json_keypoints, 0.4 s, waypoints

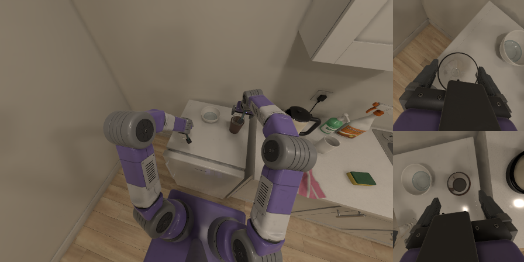R 635 -85 1075, 42 0 -91, 0 -100 0, 94. L 505 255 993, 53 31 -79, 50 -86 0, 94. Camera 40 21 1659, 56 17 -81, 29 -96 0
{"right": {"points": [584.3, -85.3, 1184.3, 634.8, -28.3, 1075.5, 635.0, -142.0, 1075.4]}, "left": {"points": [441.2, 217.4, 1088.0, 533.5, 205.4, 993.2, 476.3, 304.0, 993.6]}}

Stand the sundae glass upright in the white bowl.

{"right": {"points": [584.4, -85.3, 1184.1, 634.9, -28.2, 1075.3, 635.1, -142.2, 1075.3]}, "left": {"points": [441.1, 217.3, 1087.8, 530.8, 210.1, 993.1, 479.0, 299.3, 993.5]}}
